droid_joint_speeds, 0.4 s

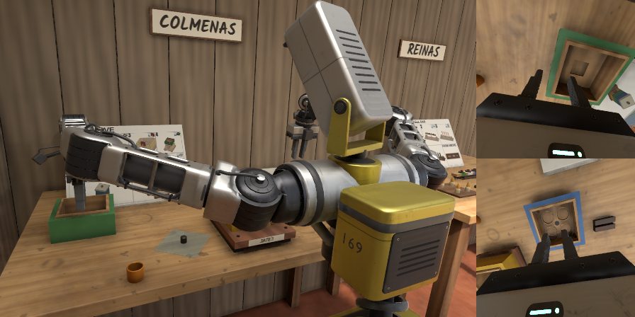R joints 113 39 -98 83 -79 92 44, 527 -209 1022, 16 0 -99, -1 -100 0, 24. L joints 119 63 -123 60 -76 91 -97, 471 532 950, 0 0 -100, 100 -1 0, 50. Torso joints 330. Base. Camera -406 457 1292, 88 -40 -25, -40 -92 4

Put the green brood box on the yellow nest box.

[0.00, 0.00, 0.00, 0.00, 0.00, 0.00, 0.00, 0.78, -0.09, 0.03, 0.00, 0.03, 0.00, -0.10, 0.00, 0.55, 0.000, 0.000, 0.000, 0.000]
